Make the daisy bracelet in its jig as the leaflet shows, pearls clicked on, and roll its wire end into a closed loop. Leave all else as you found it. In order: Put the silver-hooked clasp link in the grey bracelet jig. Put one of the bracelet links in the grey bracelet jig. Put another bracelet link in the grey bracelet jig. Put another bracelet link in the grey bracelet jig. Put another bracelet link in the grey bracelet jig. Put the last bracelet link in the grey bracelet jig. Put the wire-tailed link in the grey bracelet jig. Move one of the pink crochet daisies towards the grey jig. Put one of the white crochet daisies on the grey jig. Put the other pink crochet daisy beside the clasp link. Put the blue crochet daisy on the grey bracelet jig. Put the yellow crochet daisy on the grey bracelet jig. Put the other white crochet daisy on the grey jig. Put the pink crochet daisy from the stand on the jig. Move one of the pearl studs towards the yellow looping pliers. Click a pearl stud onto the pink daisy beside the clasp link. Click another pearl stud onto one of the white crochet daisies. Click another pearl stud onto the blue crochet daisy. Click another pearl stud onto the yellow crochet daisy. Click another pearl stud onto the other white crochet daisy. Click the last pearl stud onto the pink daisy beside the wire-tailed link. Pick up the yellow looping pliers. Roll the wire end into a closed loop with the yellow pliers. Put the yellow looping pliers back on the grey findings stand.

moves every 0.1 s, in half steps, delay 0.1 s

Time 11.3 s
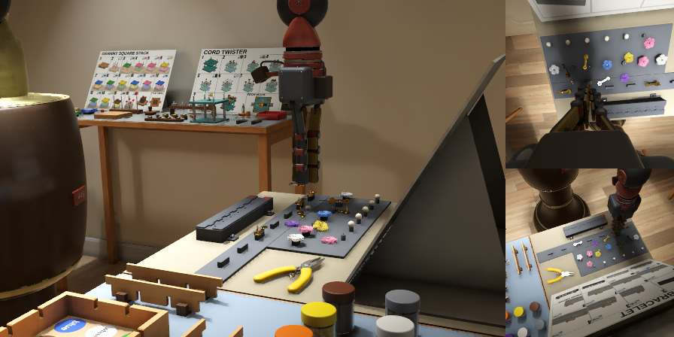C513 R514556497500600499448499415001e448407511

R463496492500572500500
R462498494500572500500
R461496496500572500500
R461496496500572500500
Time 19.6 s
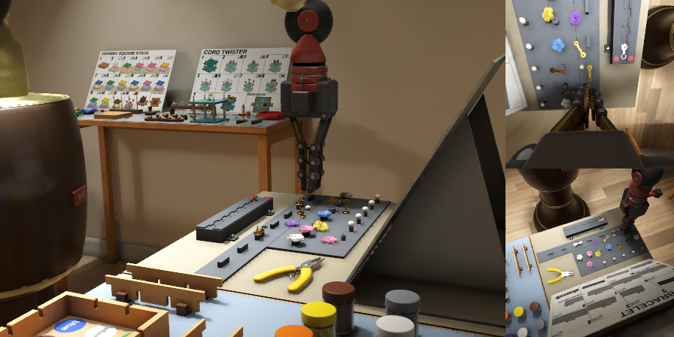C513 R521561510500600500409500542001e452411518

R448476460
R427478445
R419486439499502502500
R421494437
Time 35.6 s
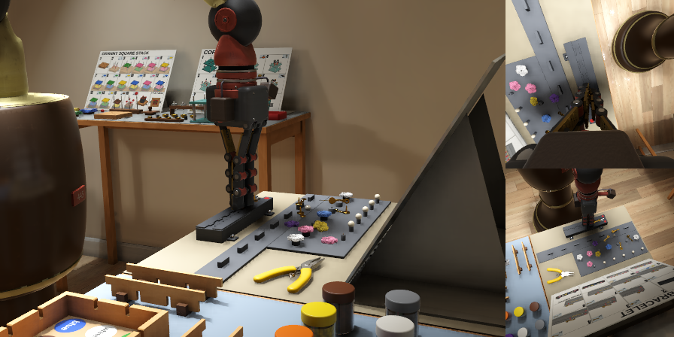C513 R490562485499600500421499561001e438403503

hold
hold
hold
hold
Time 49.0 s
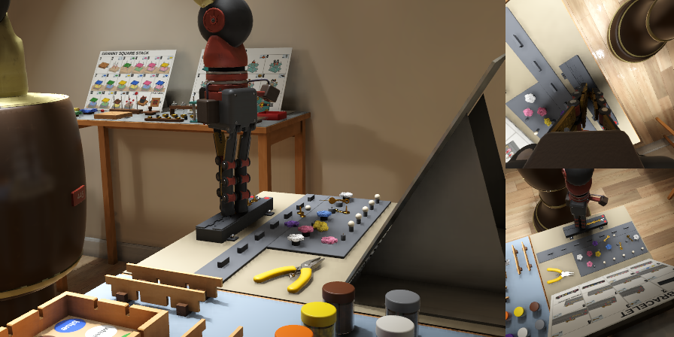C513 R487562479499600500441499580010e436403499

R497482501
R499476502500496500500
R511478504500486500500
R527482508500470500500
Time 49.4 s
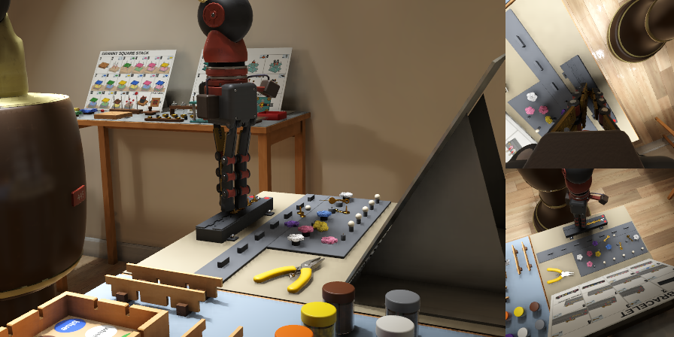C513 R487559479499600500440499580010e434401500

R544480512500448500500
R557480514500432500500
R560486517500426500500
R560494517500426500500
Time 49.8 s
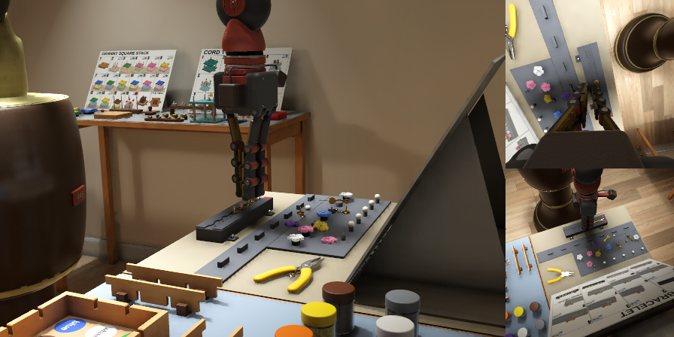C513 R495556481499600500417499556010e437401502

R562498515501426498500
R562498515501426498500
R562498515501426498500
R560496517500424500500
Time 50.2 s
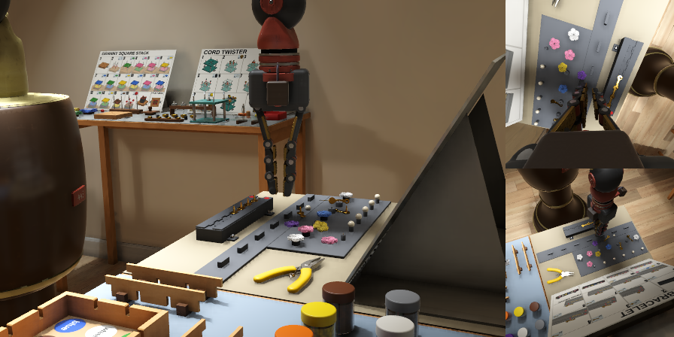C513 R508556484499600499400499506010e443406504

R560496517500424500500
R560496517501426498500
R560502517501426498500
R560506515501428498500
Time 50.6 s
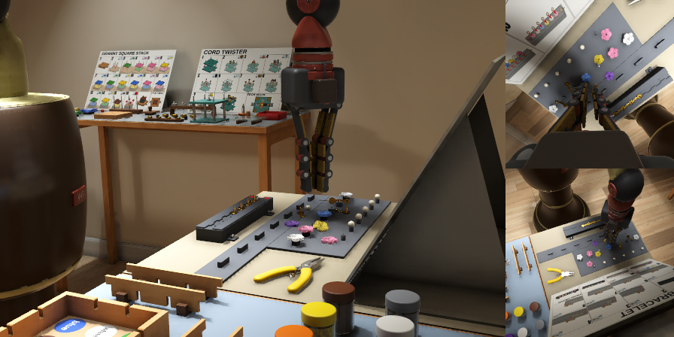C513 R519556486499600499409499459010e450411506

R557512514500432500500
R546512513501442498500
R531508508501458498500
R516502503501476498500
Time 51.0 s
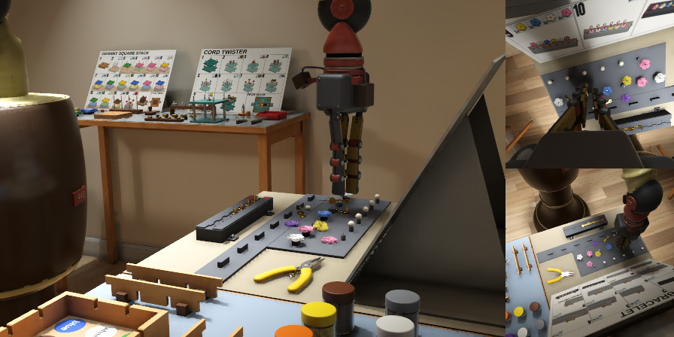C513 R532558489499600499443499418010e457418507

R504504501
R500506500
R498506499
R500502500
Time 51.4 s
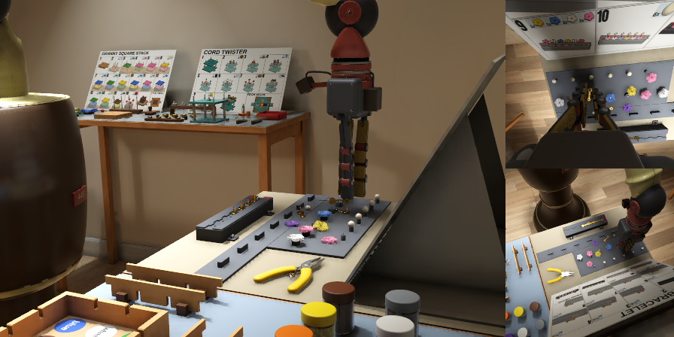C513 R534560489500600499453499412010e458420507

hold
hold
hold
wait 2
R498506499
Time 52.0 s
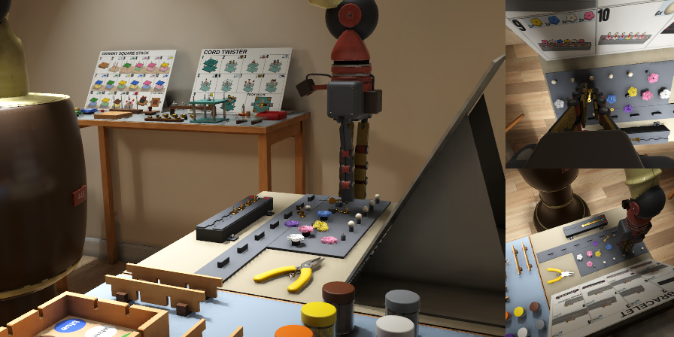C513 R534561489500600499452499412010e458421507

R501514498
R499520497
R500516500
R497510501
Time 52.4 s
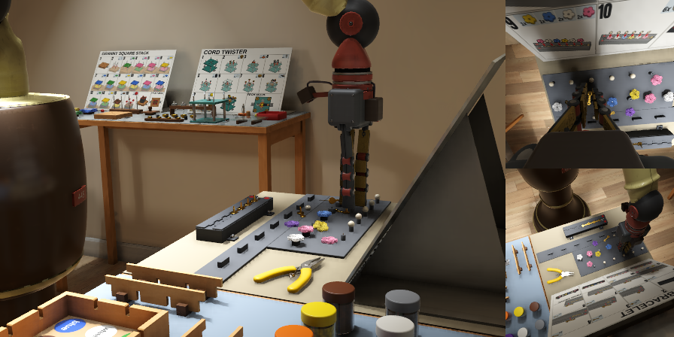C513 R535564489500600499452499412010e460423507

R497504501500500500490
hold
hold
hold
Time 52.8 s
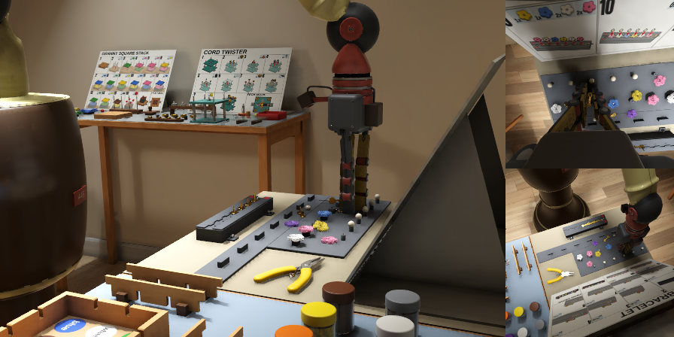C513 R535566489500600499452499412010e460424506

hold
hold
hold
hold
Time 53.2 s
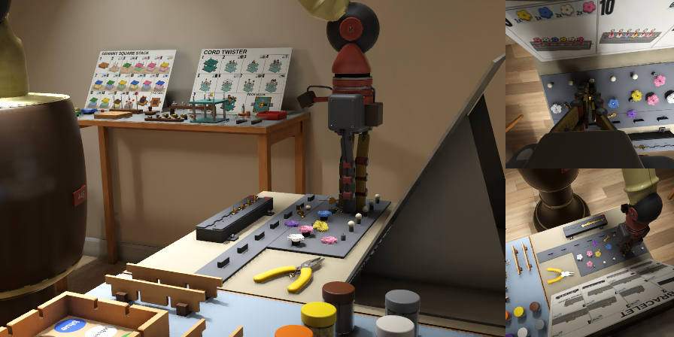C513 R535566489500600499452499412002e460424506

hold
hold
R498494499
R497482501
R494466500
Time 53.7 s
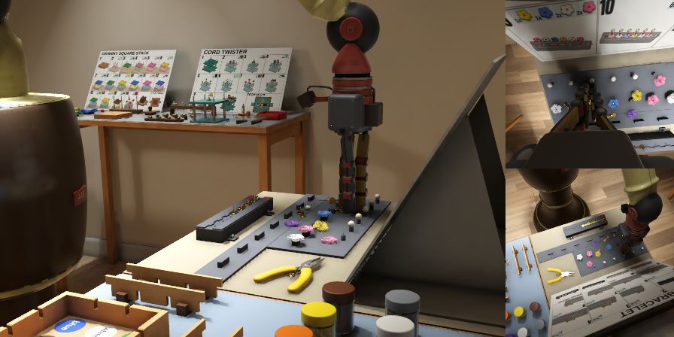C513 R535566489500600499452499412001e460424506

R483460495500510500500
R465462485500524500500
R438468476500544500500
R420470468500558500500
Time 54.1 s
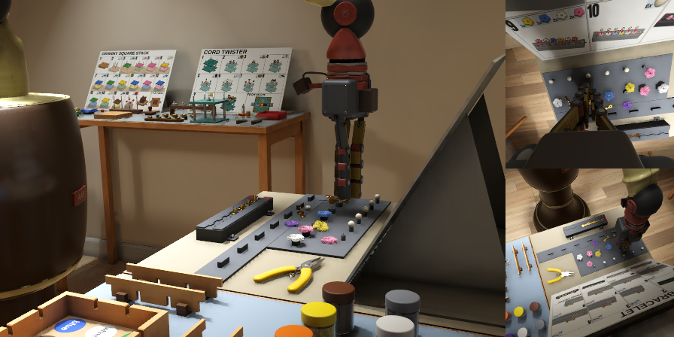C513 R531559488500600499446499416001e456418506

R410480465500566500500
R408492465499570502500
R408498467499570502500
R408500467499568502500
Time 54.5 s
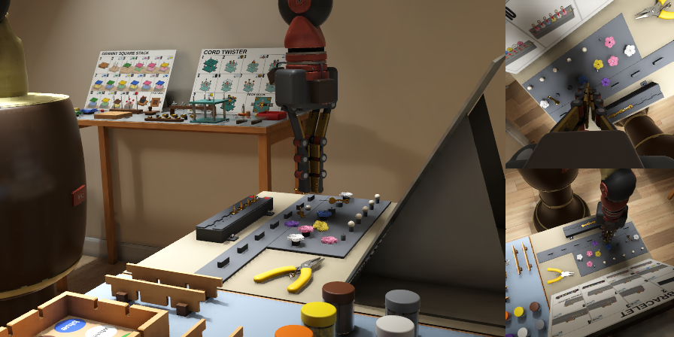C513 R514556482500600499414500448001e446408503

R408496465499568502500
R408498465501568503500
R414500467500564500500
R423504471500558500500
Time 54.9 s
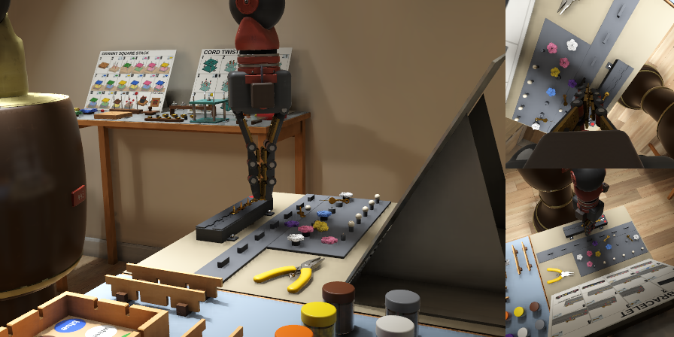C513 R496556476500600500400500495001e437402499

R444502478499542502500
R464500487499526502500
R483502493499512502500
R494504500
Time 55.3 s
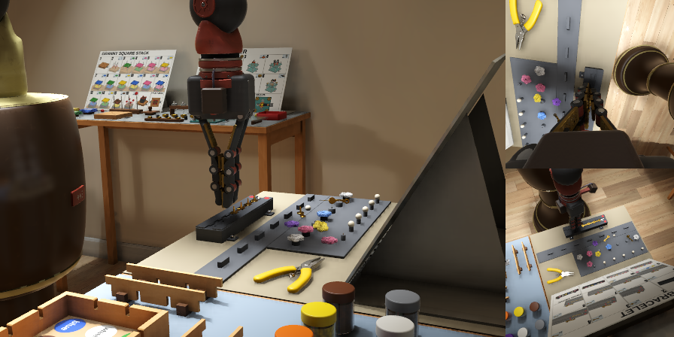C513 R484557471499600500404499527001e432400496

R499502502
R499500502498500499500
hold
hold
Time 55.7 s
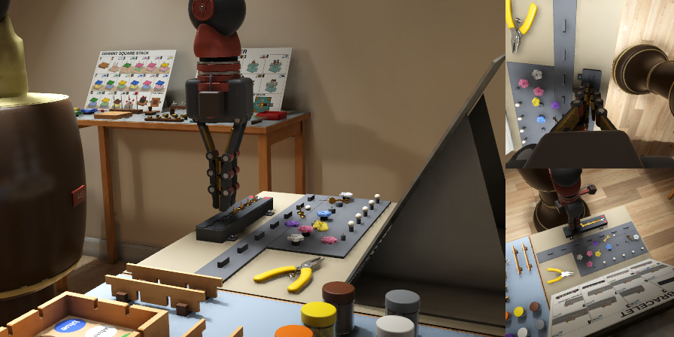C513 R484558471499600500404499529001e432401496

hold
R501498504500502500500
R501498509
R501500511500504500500
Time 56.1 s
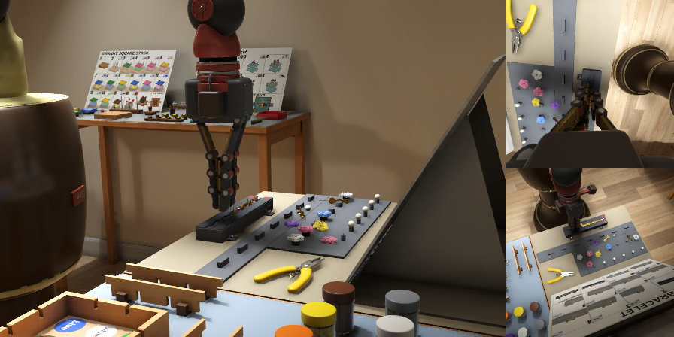C513 R484558471499600500404499529001e432401496

R499500508
hold
R497498501
hold
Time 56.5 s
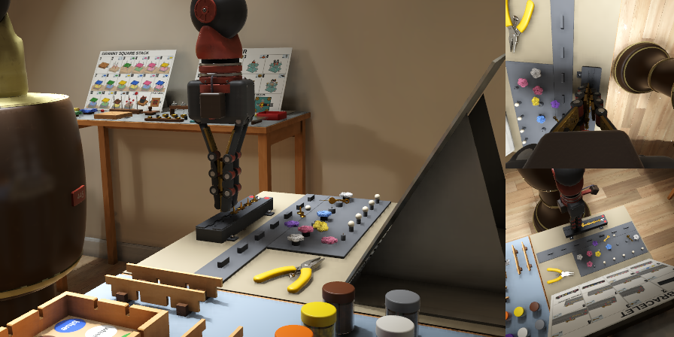C513 R484559472499600500405499531001e433401497

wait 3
R499500502
R497502501
R498504499
R498504499
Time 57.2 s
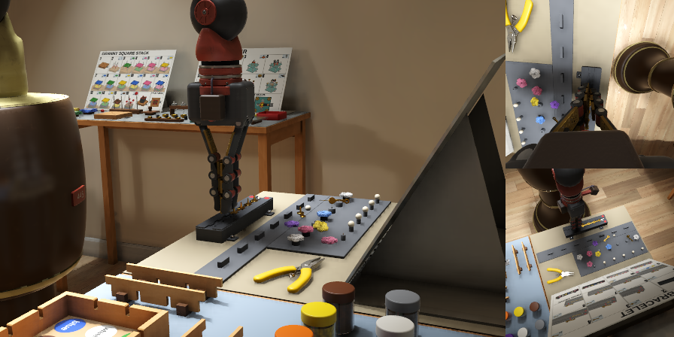C513 R484559472499600500405499531001e433401496

R498506499
R497506501
R497504501
R497502501
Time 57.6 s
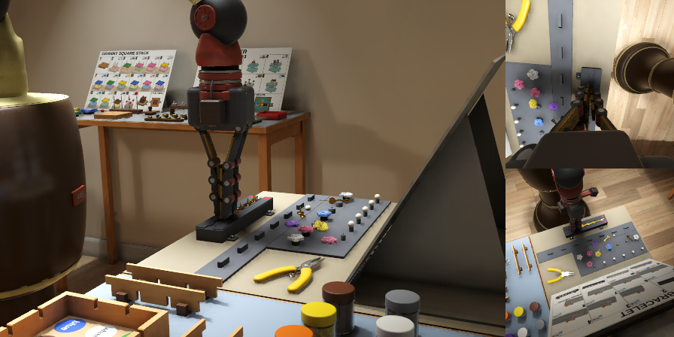C513 R484561472499600500405499531001e434403496

hold
R497500501
R500500500
hold
R497500501
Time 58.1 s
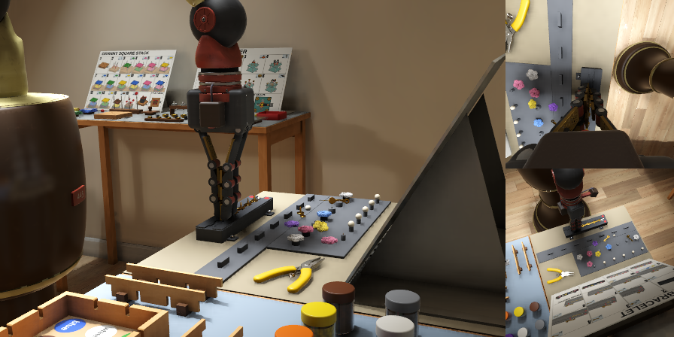C513 R484562472499600500405499531001e434403496

hold
hold
R497500501500500500514
R497500501500500500504
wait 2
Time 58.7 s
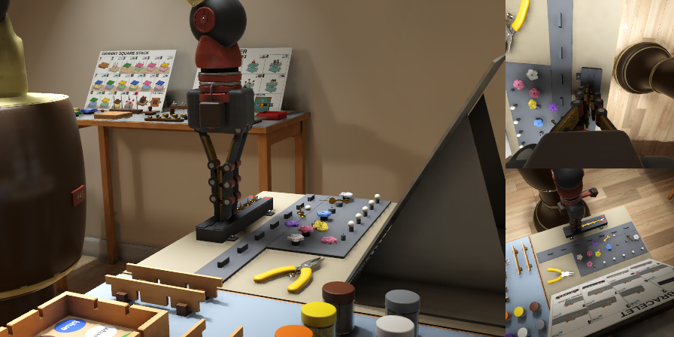C513 R484562472499600500405499531001e434403496

hold
hold
R497490501
R497476501
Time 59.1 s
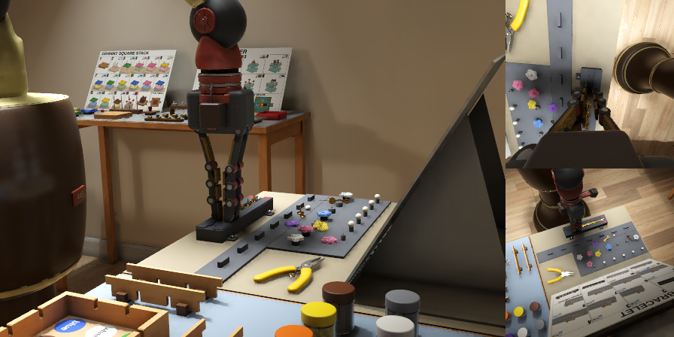C513 R484562472499600500405499531010e434403495

R501472503500494500500
R505482506500482500500
R511490512500464500500
R517488514500446500500
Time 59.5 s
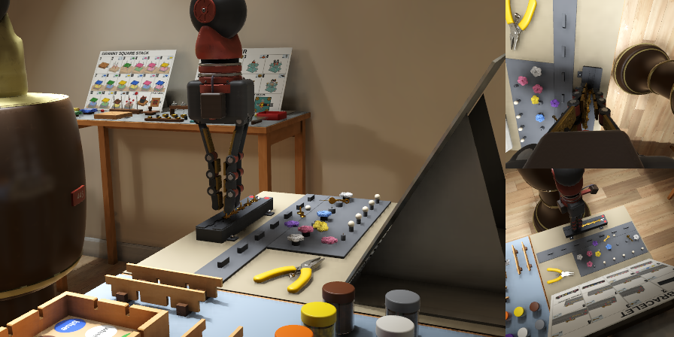C513 R484559472499600500403499526010e433401497

R522482515500432500500
R522482517500426500500
R522486517500426500500
R522492517500426500500
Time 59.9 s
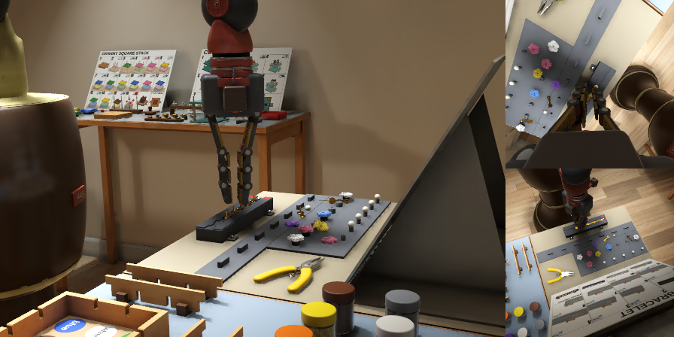C513 R488556475499600499402499481010e434400499

R522494517500426500500
R524496518500426500500
R524496518500426500500
R524496518501426498500
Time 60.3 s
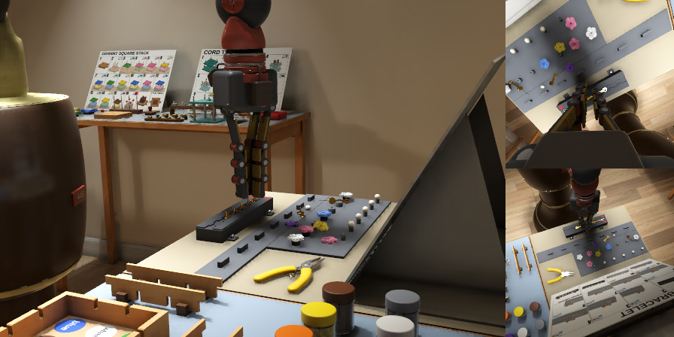C513 R493555478499600499425499434010e436401501

R522496517501426498500
R520496517500426500500
R520496517500426500500
R522496515500426500500
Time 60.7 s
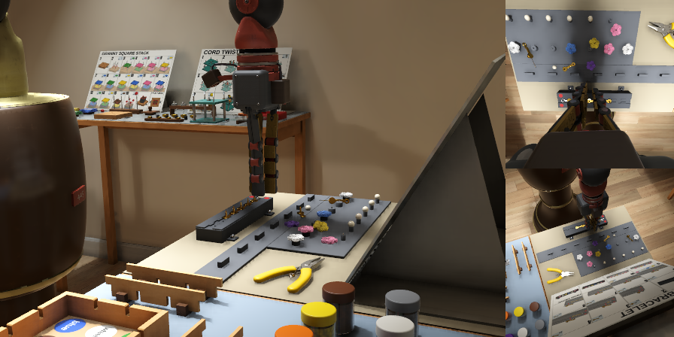C513 R498555481500600499469499405010e438402503

R520498515500426500500
R520498517500426500500
R519498519500426500500
R521498519501426498500
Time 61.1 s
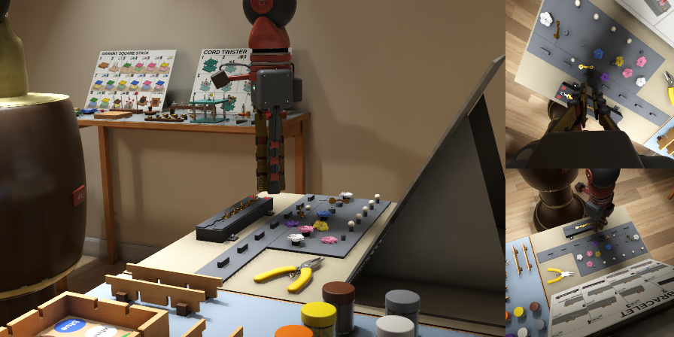C513 R502555483500600499522499402010e441404505

R521502519503426499500
R522504517500426500500
R522506515500426500500
R522506515500426500500
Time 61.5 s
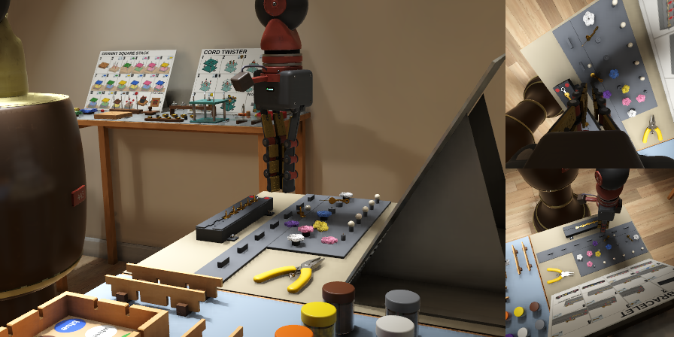C513 R508556487501600500568499427010e444406506

R520506517500430500500
R518504516501434498500
R515502513501446498500
R510498507501462498500
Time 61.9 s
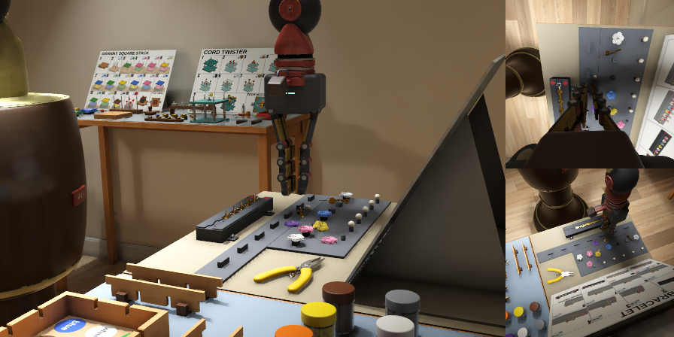C513 R513558490500600500595500469010e447408508

R505500504500480500500
R499506502500492500500
R497510501
R498506499
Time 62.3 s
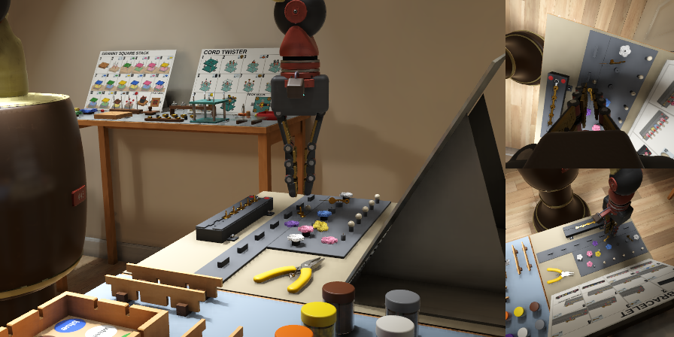C513 R515559491500600500599500488010e448410508

hold
R498498499
hold
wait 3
R498506499
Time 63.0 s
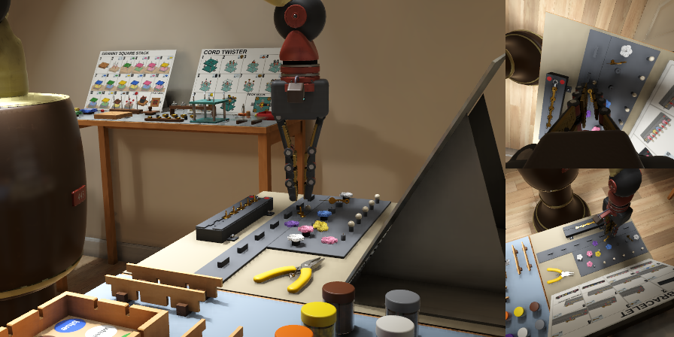C513 R515560491501600500599499487010e449410508

R498516499
R496520499
R498516499
R498508499
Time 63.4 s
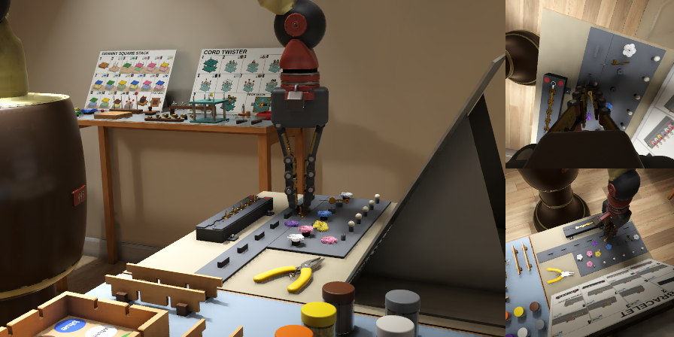C513 R515564491500600500599500487010e450413508

R498504499501500498490
hold
R498502499500500500500
hold
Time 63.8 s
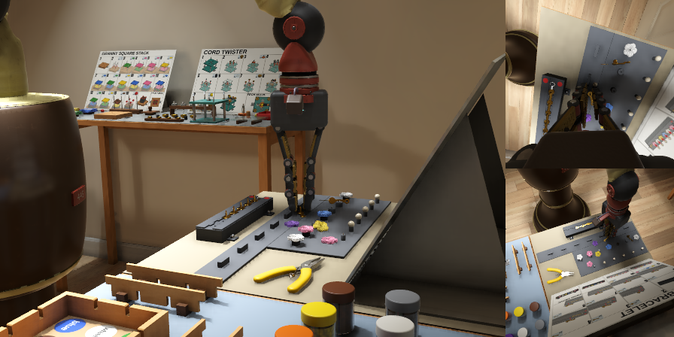C513 R515565491501600500599499487010e450413508

hold
hold
hold
hold
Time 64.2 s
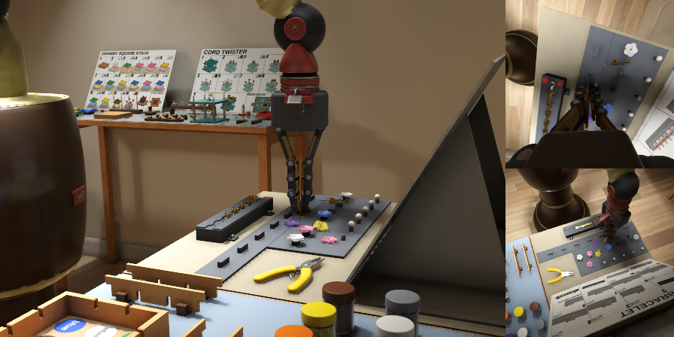C513 R515565491500600500599500487002e451414508

hold
hold
R498496499
R498484499
R498470499500502500500
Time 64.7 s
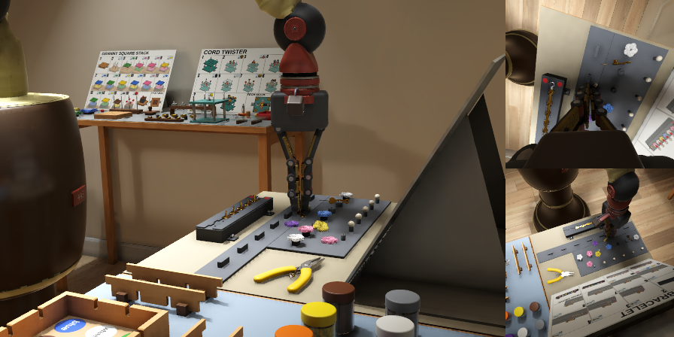C513 R515565491501600500599499487001e451414508

R495468496500512500500
R488478492500524500500
R481480488500546500500
R478472483500564500500
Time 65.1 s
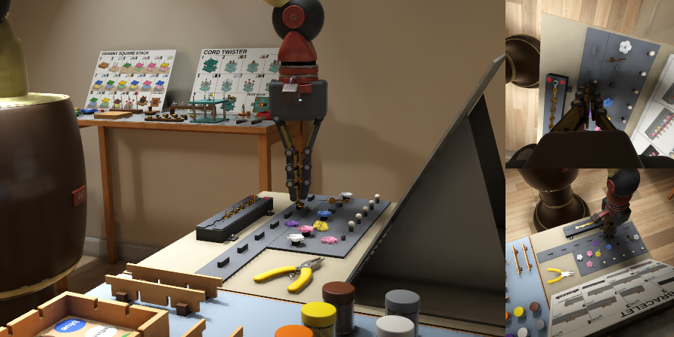C513 R514561490501600500598499479001e448410508

R475470480500574500500
R471476478500576500500
R473486481500576500500
R474492481500574500500
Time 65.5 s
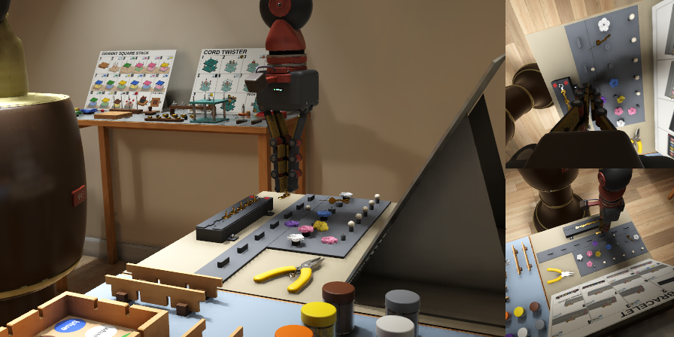C513 R509556486501600500576499435001e443406506

R473498479499574502500
R473498479499574502500
R473498481500576500500
R474498481500576500500
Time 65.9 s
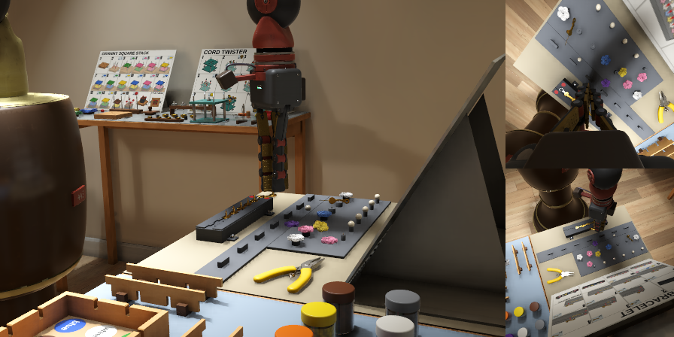C513 R503555483500600499532499405001e441404504

R473496479500574500500
R475498480500574500500
R475498480500576500500
R473496479500576500500
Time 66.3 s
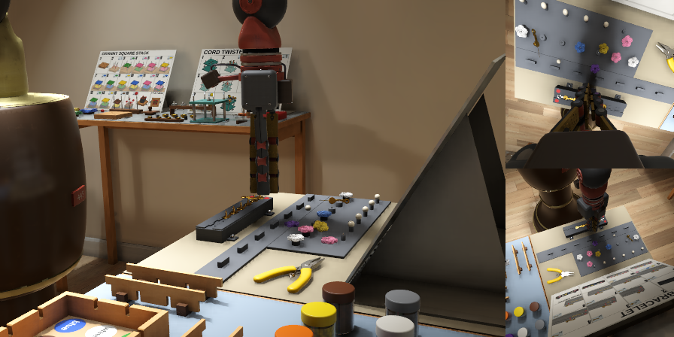C513 R498555480500600499486499401001e438403502

R473494479500574500500
R473496479500574500500
R473498481499576502500
R473500481499576502500
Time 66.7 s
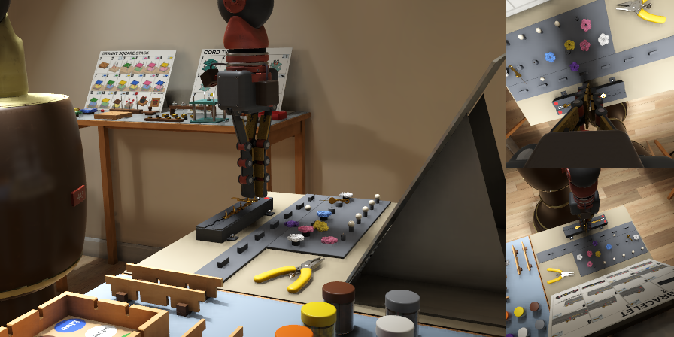C513 R493555475500600499431500427001e435401499

R473498481498574499500
R473498481498574499500
R473496481500576500500
R473498481500576500500
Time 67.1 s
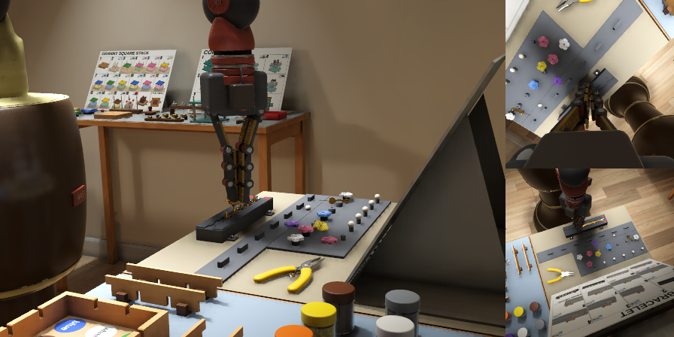C513 R488556472499600499406499466001e433401497

R473500479500574500500
R474500481500574500500
R476500484500570500500
R478498485498562499500
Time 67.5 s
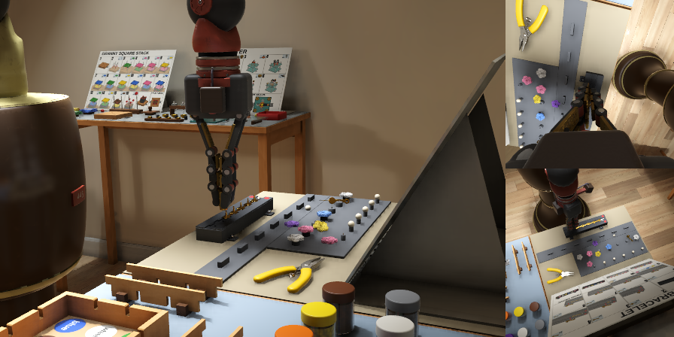C513 R483556468499600500404499526001e430400495

R482496490497546501500
R489496494499530502500
R494500498500514500500
R498504499
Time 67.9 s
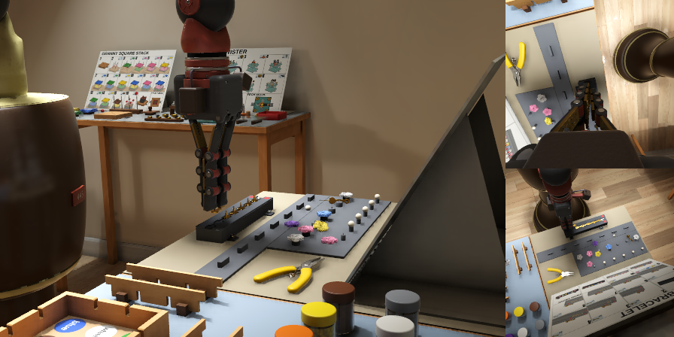C513 R480556465499600500417499556001e429400493

R499504502
hold
hold
hold
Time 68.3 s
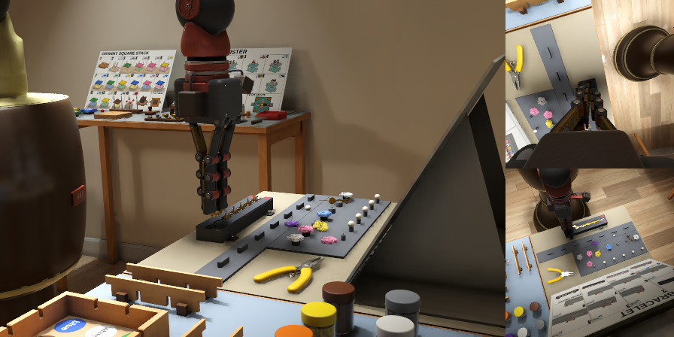C513 R480557465499600500419499559001e429400493

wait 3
R501498504
R504500508500498500500
R506500508
R502500507500498500500
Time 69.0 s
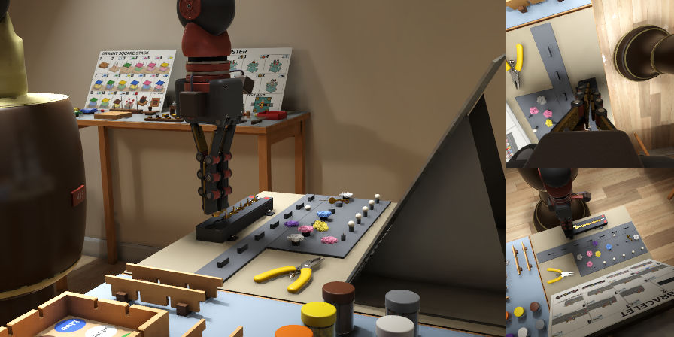C513 R481558466499600500419499559001e430401493

hold
hold
R499496502
hold
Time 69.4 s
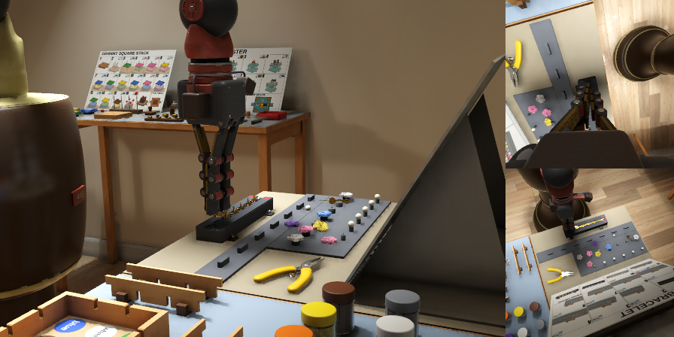C513 R481558466499600500419499558001e430401494

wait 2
R497498501
R497500501
R499502502
R499504502
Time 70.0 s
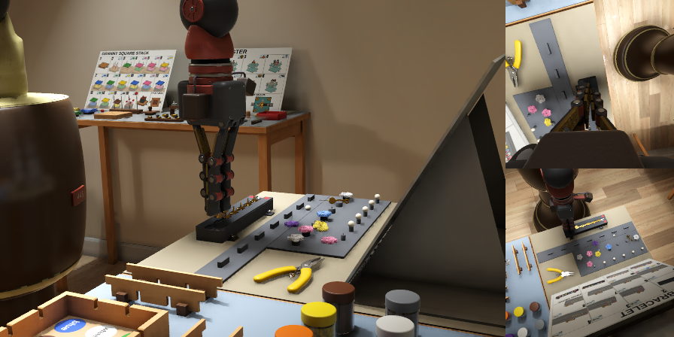C513 R481559466499600500419499558001e431401493

R499506502
R497506501
R497506501
hold
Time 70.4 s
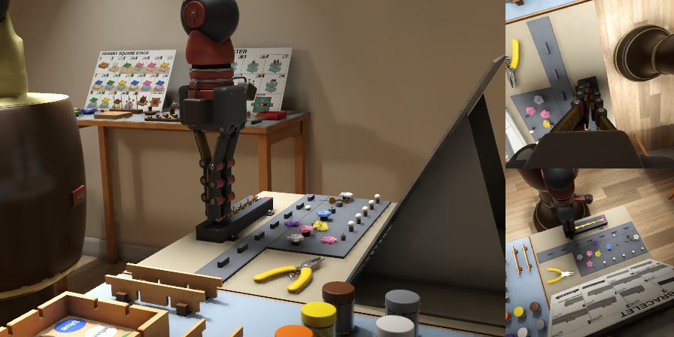C513 R482560466499600500419499558001e432402493

R497500503
R499500504
R499502502
hold
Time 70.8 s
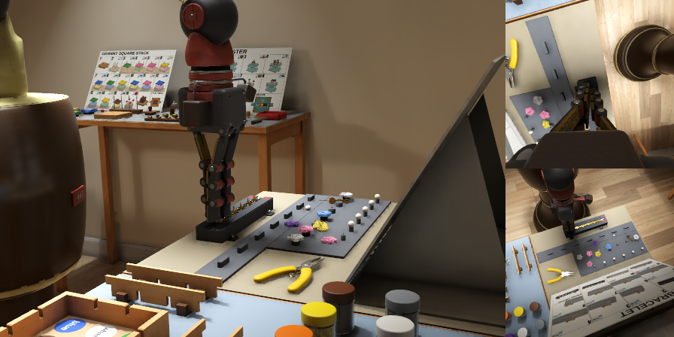C513 R481561466499600500419499558001e432403493

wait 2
R497504501
hold
R497498501
R500500500
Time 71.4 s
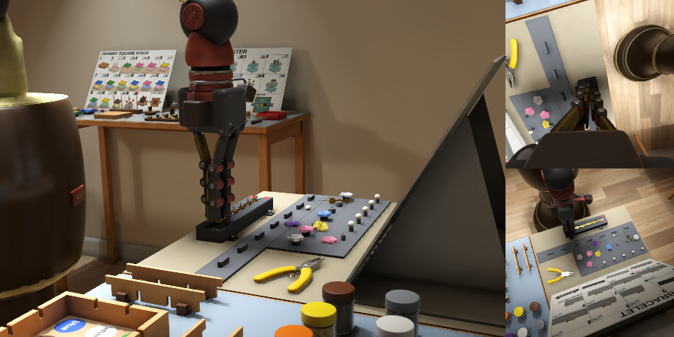C513 R481561466499600500419499558001e432403493

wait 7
R497500501
R497502501
hold
hold
